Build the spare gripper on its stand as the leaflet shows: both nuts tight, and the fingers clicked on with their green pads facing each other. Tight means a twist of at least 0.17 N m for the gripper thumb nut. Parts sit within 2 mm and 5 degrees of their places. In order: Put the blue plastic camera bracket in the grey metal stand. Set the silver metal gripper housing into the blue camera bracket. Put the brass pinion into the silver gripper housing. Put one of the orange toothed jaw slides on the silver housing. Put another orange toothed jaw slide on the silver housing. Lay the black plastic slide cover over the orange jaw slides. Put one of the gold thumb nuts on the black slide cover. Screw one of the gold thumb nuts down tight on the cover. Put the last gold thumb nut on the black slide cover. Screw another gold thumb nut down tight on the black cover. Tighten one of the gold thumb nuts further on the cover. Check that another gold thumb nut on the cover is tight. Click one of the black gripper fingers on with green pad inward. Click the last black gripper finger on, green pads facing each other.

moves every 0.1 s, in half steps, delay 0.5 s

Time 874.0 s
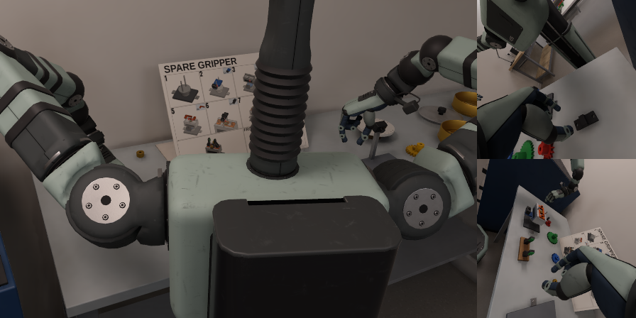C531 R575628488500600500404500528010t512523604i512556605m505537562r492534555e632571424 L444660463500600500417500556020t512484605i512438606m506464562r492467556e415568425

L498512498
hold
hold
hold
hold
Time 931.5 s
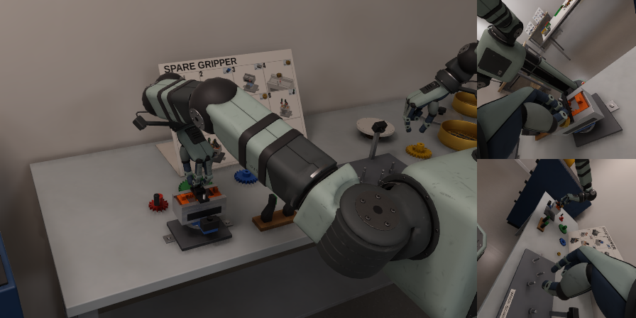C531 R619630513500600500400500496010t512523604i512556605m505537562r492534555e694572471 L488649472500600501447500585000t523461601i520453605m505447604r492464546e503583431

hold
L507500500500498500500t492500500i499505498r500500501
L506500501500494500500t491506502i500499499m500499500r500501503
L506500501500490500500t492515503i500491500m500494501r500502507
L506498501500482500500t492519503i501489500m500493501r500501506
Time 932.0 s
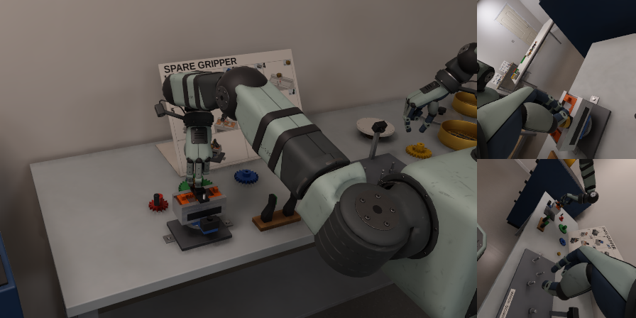C531 R619630513500600500400500496010t512523604i512556605m505537562r492534555e695572471 L488648472501600500488500599000t523461601i520453605m505448604r492464546e510581436

L506500501500448500500t490521504i500489501m500494501r500501505
L504502500500410500500t489518502i500494500r500500503
L499500497498392499500t492509500
L499500495498390499500t498500500r500500501
L499500495498390499500t501496500
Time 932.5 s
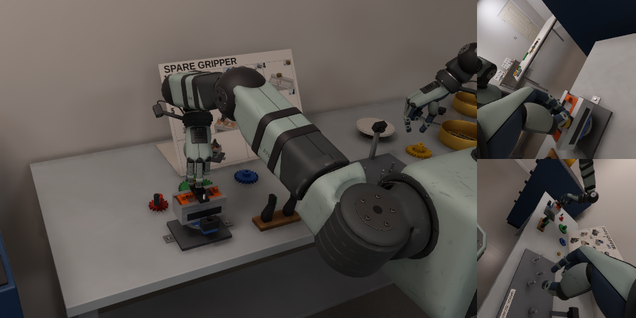C531 R619630513500600500400500496010t512523604i512556605m505537562r492534555e695572471 L488648472501600500482500598007t522466602i520448605m505445605r492466551e510581436

L499498497500392500500
L501498498500392500500
L501498498501390498500
L501498498501390498500
L500498500501390498500
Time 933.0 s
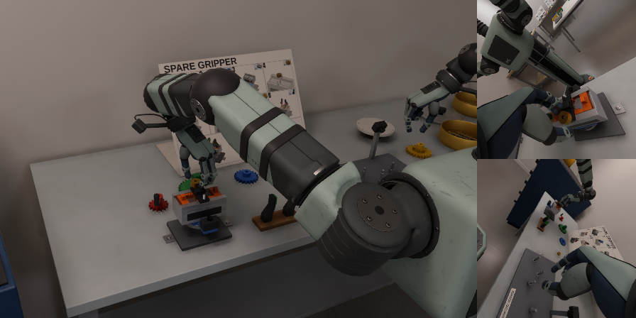C531 R620630513500600500400500496010t512523604i512556605m505537562r492534555e695572471 L489648472500600500414500552031t511484605i520441605m505440605r492466555e500579427

L502500501500390500500e488466420
L500500500500390500500
L501498498500390500500
L500498500500390500500
L500498500498390499500
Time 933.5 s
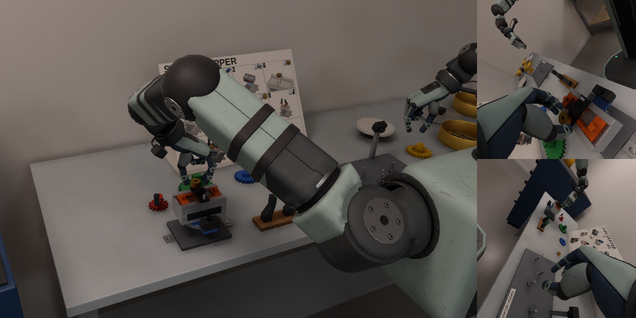C531 R619630513500600500400500496010t512523604i512556605m505537562r492534555e695572471 L489648472500600500416500446028t512481605i520440605m505440605r492466555e491566403

L500498500500392500500
L503498499500390500500
L504498500500392500500t506499500
L508498502500394500500t509500501
L510500503500392500500t512501501
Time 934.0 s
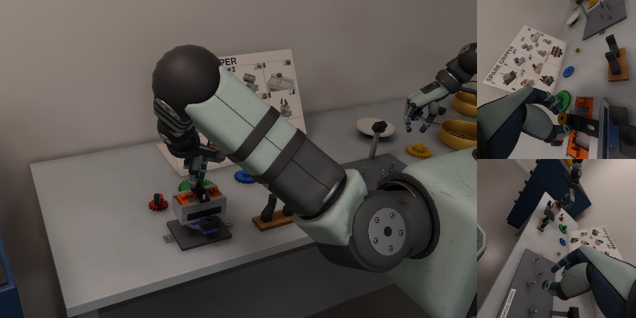C531 R619630513500600500400500496010t512523604i512556605m505537562r492534555e694572471 L488649472501600499501499400029t510482604i520440605m505440605r492466555e493558390

L511500504501388498500t514503502
L514500508501388498500t516505502e565528600
L507500504498386499500e554544593
L503500499498386499500t499501500e543556584
L499502495498388499500t496500500e552560580
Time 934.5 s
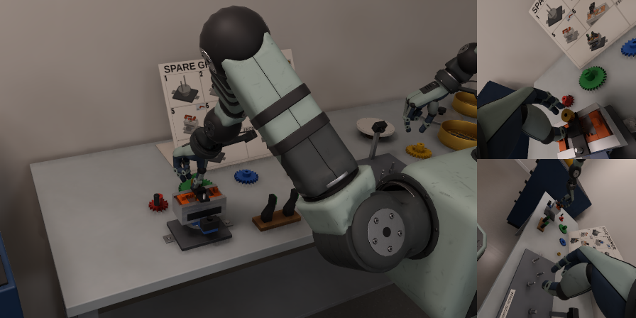C531 R619630513500600500400500496010t512523604i512556605m505537562r492534555e694572471 L486648471500600499584500445024t502476603i520440605m505440605r492466555e510550409

L500504493498390499500e563564578
L500502496500396500500e562572572
L501500498500404500500
L501500498501428498500
L503502499501466498500
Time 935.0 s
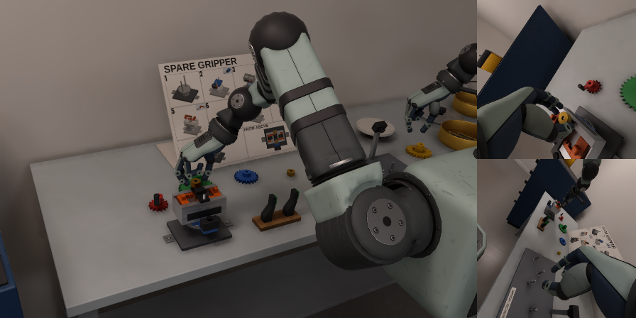C531 R620630513500600500400500496010t512523604i512556605m505537562r492534555e695572471 L488648472500600500590500543028t515481605i520440605m505440605r492466555e524560432

hold
Lm500502499
hold
L502500497500502500500t500496500i500502501m500501500e505496499
L501500498500506500500t500495500i500504500e505490496
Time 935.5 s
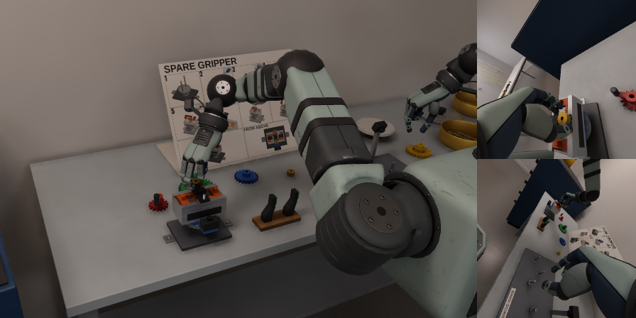C531 R620630514500600499400500496010t512523604i512556605m505537562r492534555e695572471 L488649472500600500540500592029t513481605i520440605m505439606r492466555e534577445

L500498496500508500500t500495500i500505500m500501500e501488494
L500500496501510498500t500495500i500506500e499488495
L499500495501512498500t499500500i500505500
L499500495500516500500i500505500
L499500495500536500500i500506500
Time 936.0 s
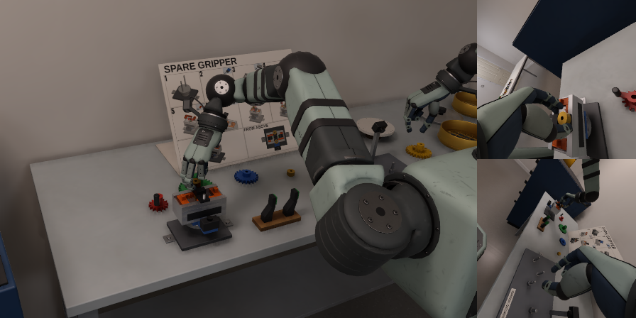C531 R620630513500600500400500496010t512523604i512556605m505537562r492534555e695572471 L489649472500600500541500591027t513479605i520441606m506438606r492466555e534577445

L499500495500572500500t500493498i500502499m499502499
L499498497502600501500t501488497i499503499m499504499r500500498
L502498497503608502500t501484496i499504498m500506498
L500498496502608501500t500486496m500504499r500500497
L498498496502608501500t499488497i499507498
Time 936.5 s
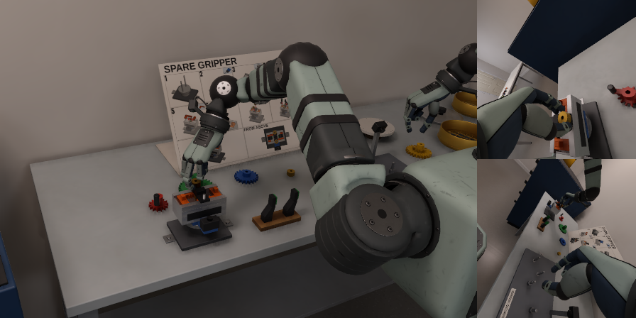C531 R620630513500600499400500496010t512523604i512556605m505537562r492534555e695572471 L489649472501600499556500583022t513479605i520448606m506439605r492466555e533570442

L498496496502584501500t499490497i498508497m500501500r500500498
L498496496502542501500r500500498
L498498496500512500500r500500498
hold
Lr500500498
